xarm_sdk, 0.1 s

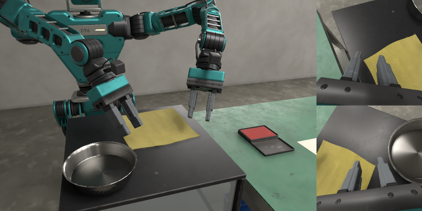R 630 70 943, 42 40 -82, 63 -78 -5, 36. L 620 260 943, 46 -35 -82, -54 -84 5, 36. Camera 1145 -12 1236, -87 26 -41, 28 96 0
right.set_servo_cartesian([629.8, 70.4, 942.6, -176.2, -34.9, 36.8])
right.set_gripper_position(328)
left.set_servo_cartesian([619.7, 259.9, 943.4, 176.3, -34.9, -30.7])
left.set_gripper_position(324)

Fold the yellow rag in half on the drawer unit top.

right.set_servo_cartesian([632.0, 69.6, 930.6, -176.2, -34.9, 36.8])
left.set_servo_cartesian([620.8, 260.0, 930.4, 176.4, -34.9, -30.8])
